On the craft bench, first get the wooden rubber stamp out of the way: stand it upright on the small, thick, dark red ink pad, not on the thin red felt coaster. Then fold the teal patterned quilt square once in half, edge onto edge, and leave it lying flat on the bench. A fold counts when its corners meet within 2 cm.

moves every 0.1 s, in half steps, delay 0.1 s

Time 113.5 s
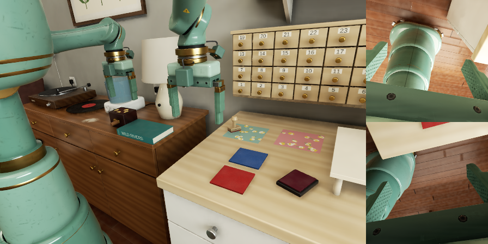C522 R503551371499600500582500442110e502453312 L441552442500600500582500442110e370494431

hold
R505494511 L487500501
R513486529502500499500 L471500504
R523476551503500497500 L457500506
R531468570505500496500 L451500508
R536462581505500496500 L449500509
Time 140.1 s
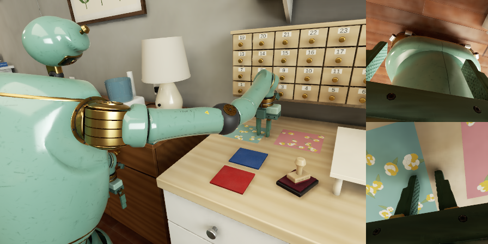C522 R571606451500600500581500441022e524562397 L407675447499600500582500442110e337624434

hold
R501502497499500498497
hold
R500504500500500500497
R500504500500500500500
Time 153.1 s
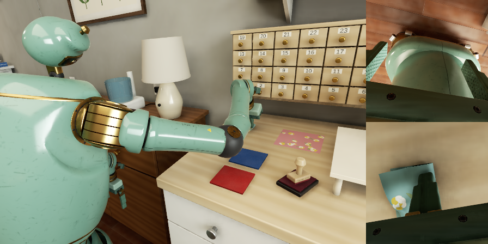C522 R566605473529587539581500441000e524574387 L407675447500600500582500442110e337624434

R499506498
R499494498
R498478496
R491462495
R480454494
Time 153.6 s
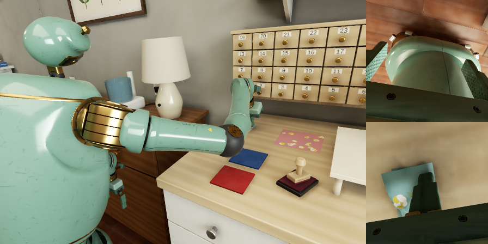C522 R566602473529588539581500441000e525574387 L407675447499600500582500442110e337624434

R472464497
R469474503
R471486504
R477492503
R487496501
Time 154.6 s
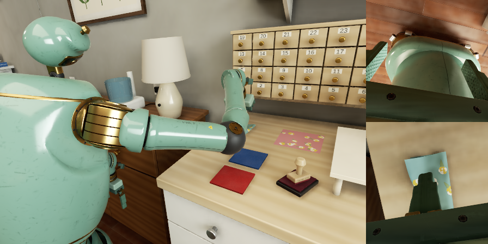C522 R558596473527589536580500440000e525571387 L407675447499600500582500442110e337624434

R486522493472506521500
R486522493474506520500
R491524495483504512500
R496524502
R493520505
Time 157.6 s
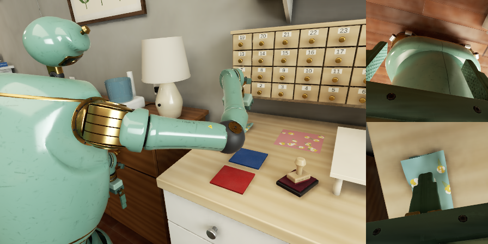C522 R556595474528588539581500441000e525571387 L407675447499600500582500442110e337624434

R486504528505502498500
R481508537505502496500
R484510538505502496500
R489514533
R496518526
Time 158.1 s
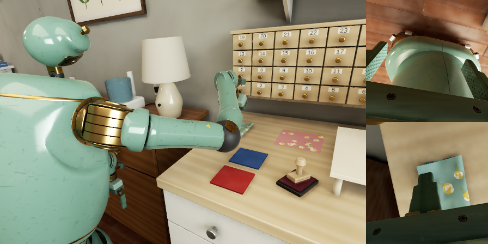C522 R553597482531586541580500440000e524573392 L407675447499600500582500442110e337624434

R501522517502500499500
R504524509
R506522504
R508516503
R507512501
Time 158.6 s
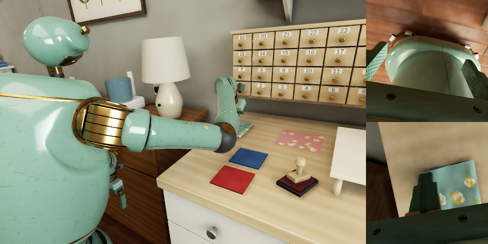C522 R554603486531585542580501440000e522575395 L407675447499600500582500442110e337624434

R509512500
R506512499
R504510500
R502508499
hold
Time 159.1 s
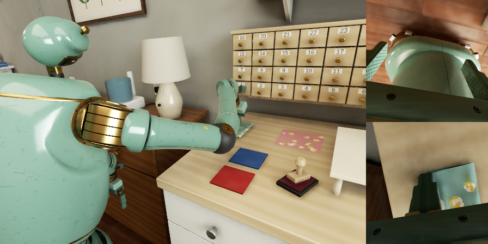C522 R555605486531585542580501440000e521576395 L407674447500600500582500442110e337624434

hold
R502506499
R501494497
R498480495
R490462483
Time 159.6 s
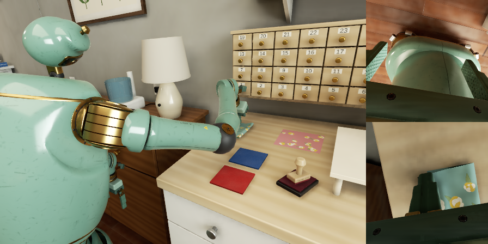C522 R555604486531585542580500440000e521576395 L407675447499600500582500442110e337624434

R482454469498500501500
R475462454492500506500
R469476446483500512500
R464488439477500517500
R463494436474500520500
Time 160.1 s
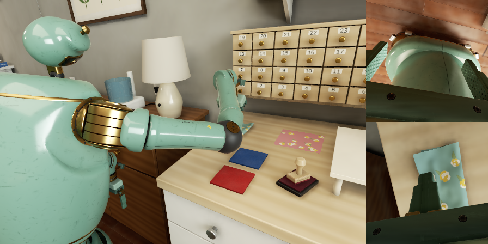C522 R550596475527590535580500440000e524572390 L407675447499600500582500442110e337624434

R468498438474500520500
R471498445478500519500
R477498458482502514500
R482498469487500510500
hold
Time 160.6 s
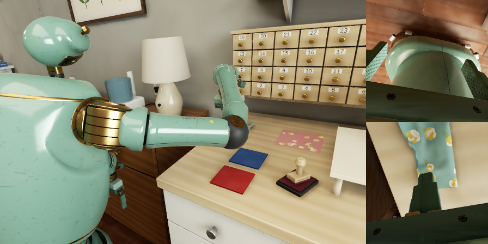C522 R543595462513597518580500440000e527567385 L407675447499600500582500442110e337624434

R495498493
hold
hold
R498506501490502507500
R495514504482502514500
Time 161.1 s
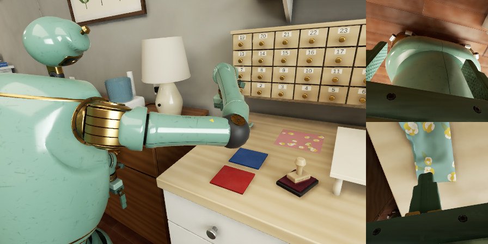C522 R542596460510599514580500440000e528565385 L407674447499600500582500442110e337624434

R492516506477500517500
R493516503479500516500
R491516500487500510500
R490522498
R492524497
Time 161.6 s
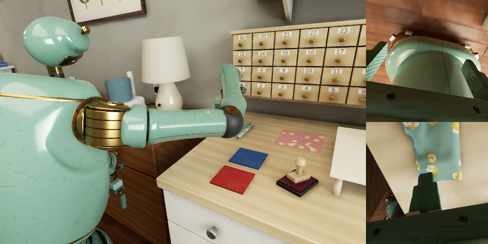C522 R540600461499600499580500440000e526562393 L407675447499600500582500442110e337624434

R492524497
R493520499
R495516498
R497514499
R499514498
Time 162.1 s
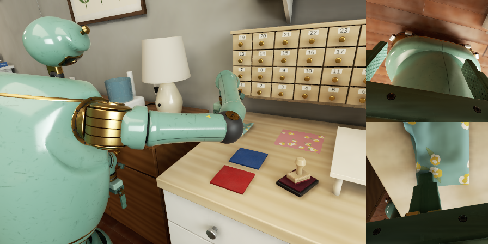C522 R538606461500600499580500440000e526566392 L407675447499600500582500442110e337624434

hold
hold
hold
R499508498
R499494498
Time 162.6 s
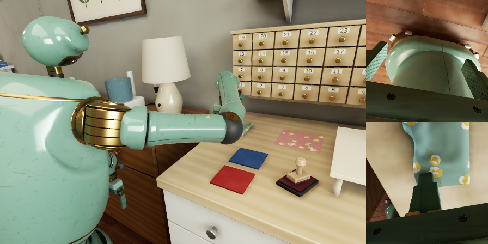C522 R538606461500600500580500440000e525566391 L407675447500600500582500442110e337624434

R499478498500500500500
R502460499507500495500
R504450500511500491500e505490487
R512454503517500488500e503498483
R520464506516500486500
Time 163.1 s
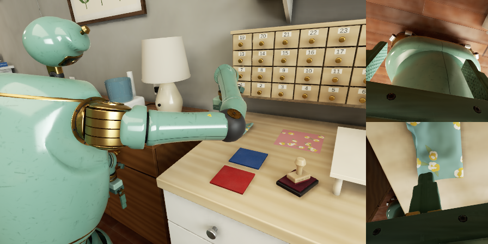C522 R539598461504600505580500440000e527564390 L407674447499600500582500442110e337624434

R522474506514500487500
R518482505511500491500
R510490502
hold
hold
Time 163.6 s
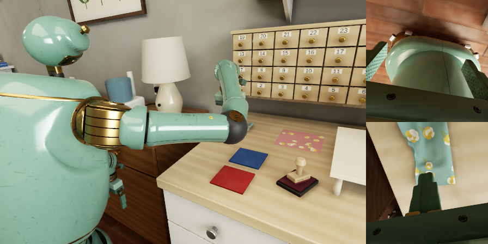C522 R543593462512598515580500440000e527564387 L407675447499600500582500442110e337624434

hold
R497484493502500499540
R494466481500500500540
R496454460499498503540
R498454442499496503522
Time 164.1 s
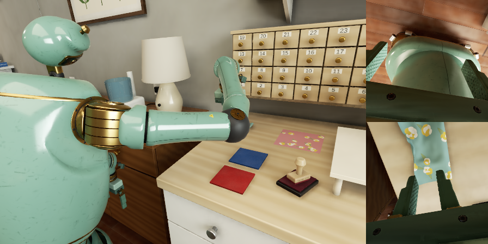C522 R543587458511598515580500440040e529560384 L407675447499600500582500442110e337624434

R503464429497496503500
R503472429497496503500
R504480439497496503500
R505484447497496503500
R504488459
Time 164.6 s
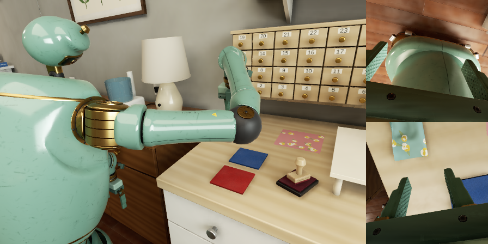C522 R544580443509599514582500443049e531556371 L407675447499600500582500442110e337624434

R502492471
R500496485498500501500
hold
hold
hold
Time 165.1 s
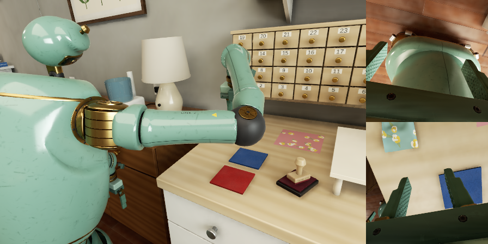C522 R545579438508599513582500443049e531554365 L407675447499600500582500442110e337624434

hold
hold
hold
hold
hold
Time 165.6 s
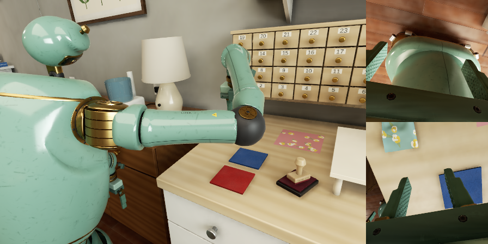C522 R545579438508599513582500443049e531554365 L407675447499600500582500442110e337624434

hold
hold
hold
hold
hold
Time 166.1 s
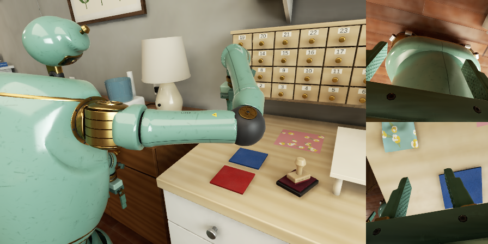C522 R545579438508599513582501443049e531554365 L407675447499600500582500442110e337624434

hold
hold
hold
hold
hold
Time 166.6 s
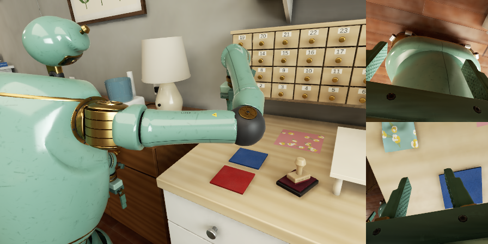C522 R545579438508599513582500443049e531554365 L407675447499600500582500442110e337624434

done
